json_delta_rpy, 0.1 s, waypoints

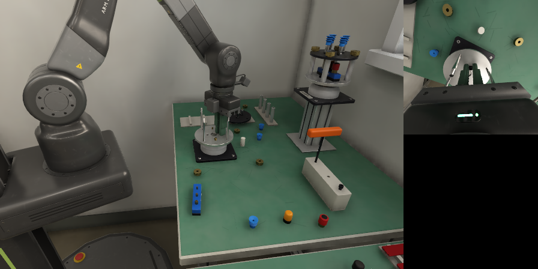R 471 -67 893, 0 0 -100, 18 -98 0, 8. Base. Camera 119 -612 1259, 40 76 -51, 88 -47 -1

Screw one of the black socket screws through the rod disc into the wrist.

{"arm": {"position": {"x": -0.1, "y": -0.8, "z": 0.4}, "rotation": {"roll": 0.0, "pitch": 0.0, "yaw": -29.5}, "grip": 0.00}, "base": {"forward": 0.1, "left": 0.1, "turn_left": 0.0}}
